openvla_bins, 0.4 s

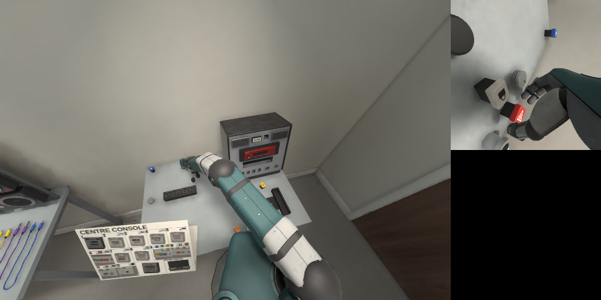R -242 79 1042, 17 -6 98, -98 3 17, 50, tips 15 14 124, 21 79 125, 4 80 126. Base. Head 16 50. Camera 894, 0 -64 -77

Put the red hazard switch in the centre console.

130 127 138 128 128 128 135 128 128 128 128 128 128 128 128 128 128 128 128 128 128
